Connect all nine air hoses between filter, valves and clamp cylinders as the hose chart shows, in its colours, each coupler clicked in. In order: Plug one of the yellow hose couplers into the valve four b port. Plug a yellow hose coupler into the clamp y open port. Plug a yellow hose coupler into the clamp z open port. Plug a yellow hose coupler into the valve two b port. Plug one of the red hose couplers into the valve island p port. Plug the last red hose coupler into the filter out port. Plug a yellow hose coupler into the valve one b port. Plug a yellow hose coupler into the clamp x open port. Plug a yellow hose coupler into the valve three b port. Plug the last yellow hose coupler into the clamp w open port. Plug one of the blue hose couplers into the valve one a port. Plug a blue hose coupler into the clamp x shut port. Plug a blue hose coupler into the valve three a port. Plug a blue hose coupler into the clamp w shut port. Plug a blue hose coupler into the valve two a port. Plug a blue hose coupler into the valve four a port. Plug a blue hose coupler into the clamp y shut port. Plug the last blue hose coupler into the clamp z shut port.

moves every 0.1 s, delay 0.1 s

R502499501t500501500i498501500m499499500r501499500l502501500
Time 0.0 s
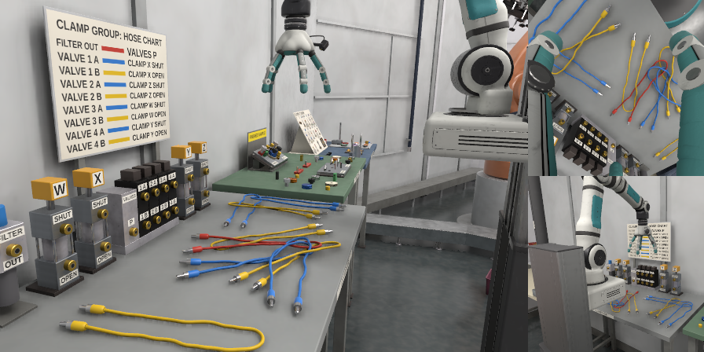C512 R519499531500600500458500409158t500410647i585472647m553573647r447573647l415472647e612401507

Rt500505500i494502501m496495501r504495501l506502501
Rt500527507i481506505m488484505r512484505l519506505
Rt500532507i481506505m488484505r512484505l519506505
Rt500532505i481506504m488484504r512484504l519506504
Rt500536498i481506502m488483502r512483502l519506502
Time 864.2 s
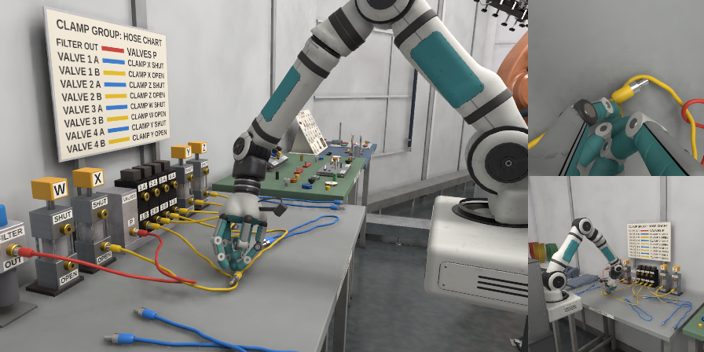C512 R484590447488589456401489506010t500492646i480507593m516521646r495502647l512504624e554458447

hold
hold
hold
Rt500490501r497508501
R501499500
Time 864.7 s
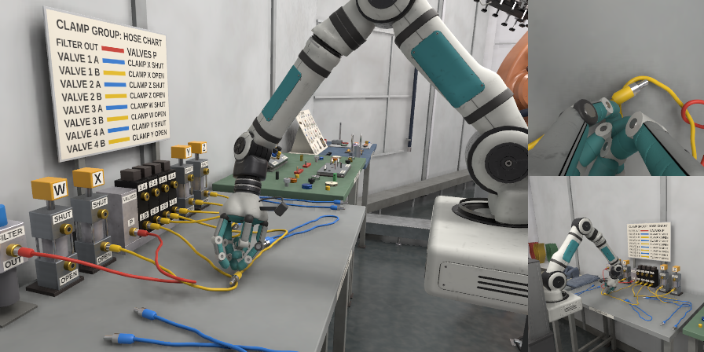C512 R484590447488589456401489506011t500491646i480507593m516521646r495503647l512504624e554458447

Rt500493500
Rt500502497r496507501
Rr496506500
Rt500502498r497504499
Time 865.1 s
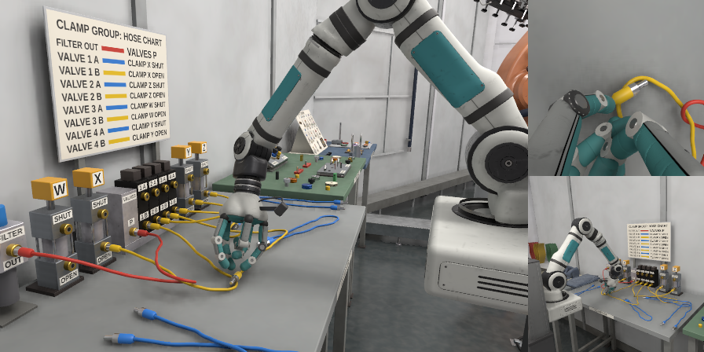C512 R484590447488589456401489506020t500487645i480507593m516521646r491512648l512504624e554458447

Rr499501499
Rt500499501
Rt500499501
Rt500498501
Rt500498501
Rt500498501
Rt500499501
R502500500500498500500
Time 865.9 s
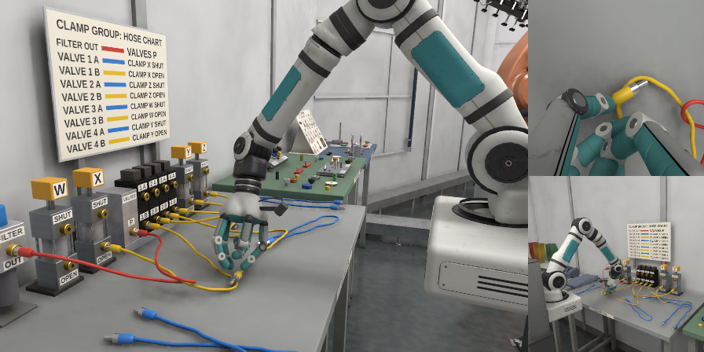C512 R484590447488589456401489506023t500484646i480507593m516521646r490513647l512504624e554458447

R503500499500497500500
R504501498500496500500
R505501498500495500500
R504502498499496500500
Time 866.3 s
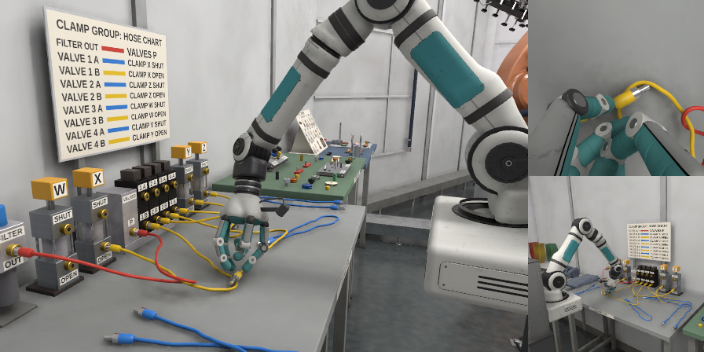C512 R485590447490589456401490501023t500484646i480507593m516521646r490513647l512504624e554458447

R502502499
R501502501
R501502501
R501503500
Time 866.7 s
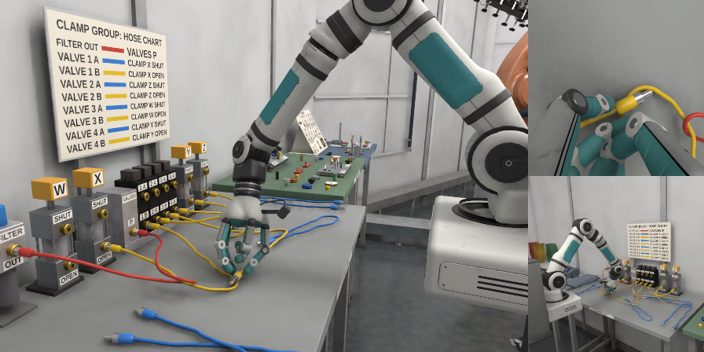C512 R486592446491589455401490499023t500484646i480507593m516521646r490513647l512504624e553459447

R501503500
R501503501
R501502501
hold
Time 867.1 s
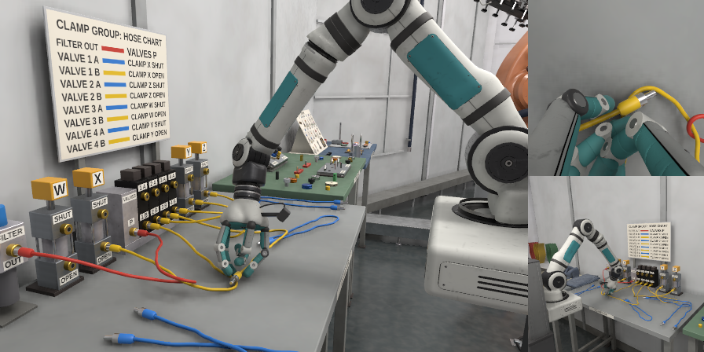C512 R486593446491589455401489499022t500484646i480507593m516521646r492513646l512504624e552460448

Rr498501500
Rr497501500
Rt500501499r495501501
Rt500502499r495501502
R501499499r494501503
Rt500499501r494501504
R501500499
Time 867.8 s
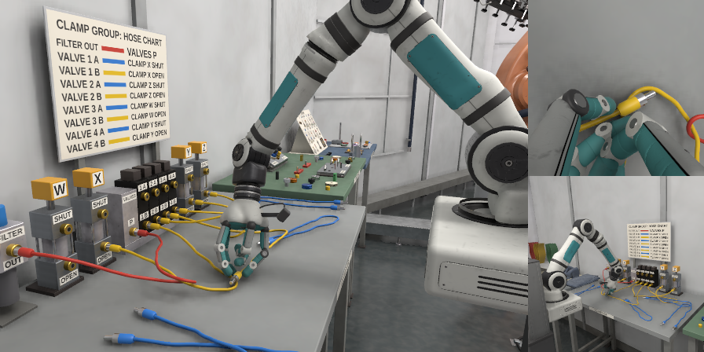C512 R486593446491589455401489499021t500486645i480507593m516521646r490512647l512504624e552460447

Rr495503503
Rr495504503
Rr496505502
Rt500508500r499502501
Rr506494499
hold
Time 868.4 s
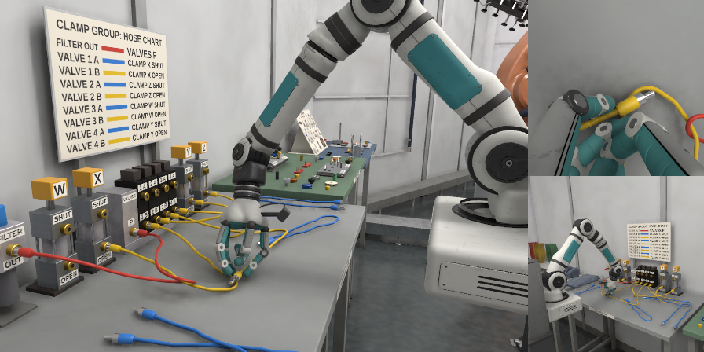C512 R486593446491589455401489499020t500488647i480507593m516521646r491512647l512504624e552460447

hold
Rr503496499
Rr504496498
R502500500t500507495
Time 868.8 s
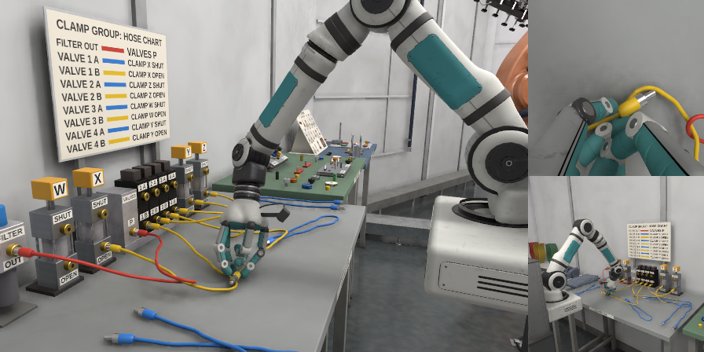C512 R486593446491589455401489499015t500490648i480507593m516521646r494508647l512504624e552460447

Rt500510493r505496498
hold
Rt500513492r505495498
Rt500510494
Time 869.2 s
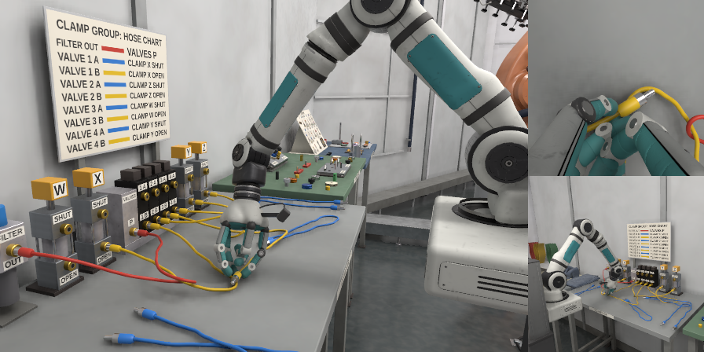C512 R486593446491589455401490499015t500489647i480507593m516521646r494507647l512504624e552460447

Rt500506497r505495498
Rt500505498
Rt500504498
Rt500507496
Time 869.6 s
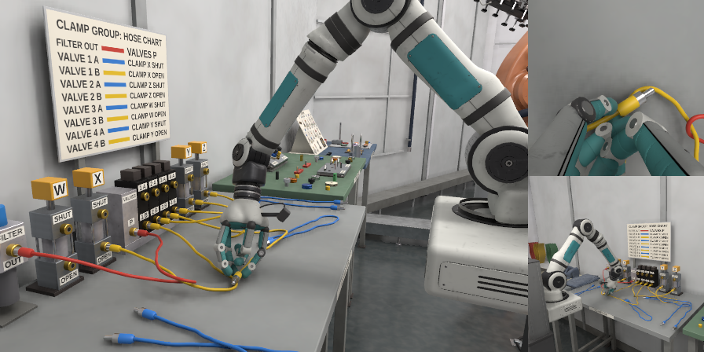C512 R486593446491589455401489499015t500488648i480507593m516521646r495507648l512504624e552460447

R502499500t500511493r506495497
R502498500t500513492
R501496500t500511493
R501494500t500508494r505494497
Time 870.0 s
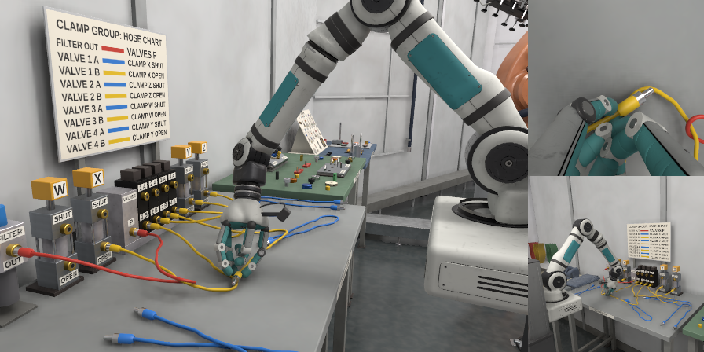C512 R486593446491589455401490499014t500490647i480507593m516521646r496508649l512504624e553459447

R501494500t500506496
R501494500t500510493
R501495501t500514490r505494497
R501496501t500517489
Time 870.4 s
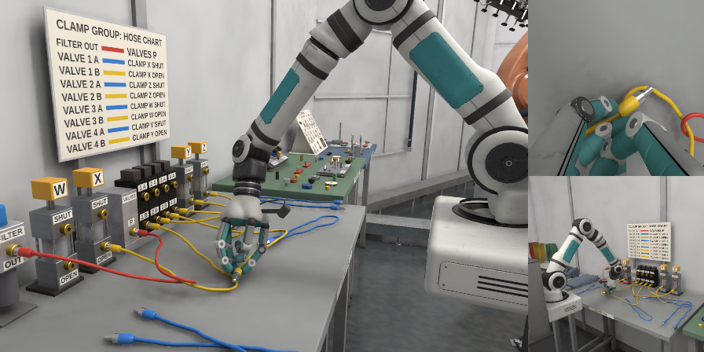C512 R486590446491589455401490499013t500491646i480507593m516521646r496508649l512504624e554458447

R501497501t500518488r505493497
Rt500514490r505493497
Rt500508494m500498500r505493497
R501499500t500502497m500496500
